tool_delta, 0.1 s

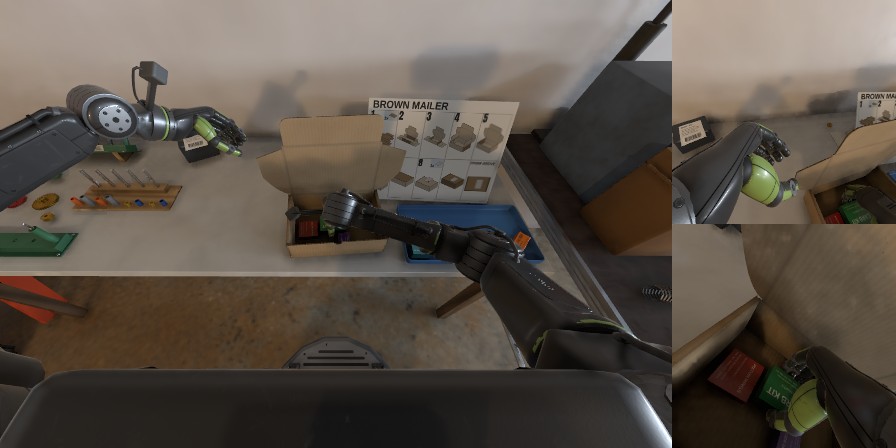R -15 566 396, 0 100 0, -8 0 100, 51, tips 16 14 124, 21 79 126, 4 79 126, -12 79 122, -28 76 109. L -226 330 454, 64 77 5, 8 0 -100, 33, tips 15 -23 124, 21 -70 126, 4 -70 125, -12 -70 122, -28 -72 109. Base. Head 0 55. Camera 1299, 0 82 57, 100 0 0

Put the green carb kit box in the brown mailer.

R500500500500500500503t500497500i500502500m500502500r500503500l500503500 L500500500500500500499t501500499r500500500l500500500 B500500500 E500500
